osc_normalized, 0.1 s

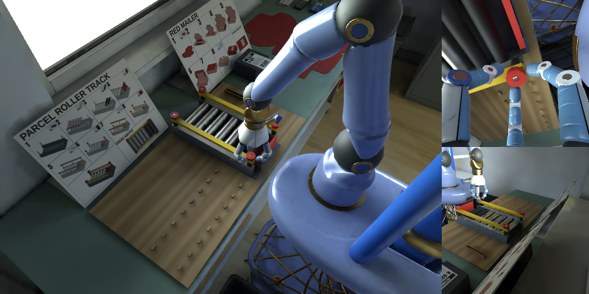R 325 25 120, -1 -1 -100, -62 78 0, 37, tips 0 -27 146, 23 13 146, -23 13 147. Base. Camera 78 549 900, 35 -50 -79, -82 -57 0

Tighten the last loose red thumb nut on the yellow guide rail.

[0.000, 0.000, 0.000, 0.000, 0.000, 0.000, 0.47, 0.000, 0.000, 0.000, 0.000, 0.000, 0.000, 0.000, 0.000, 0.000, 0.000, 0.000, 0.000]
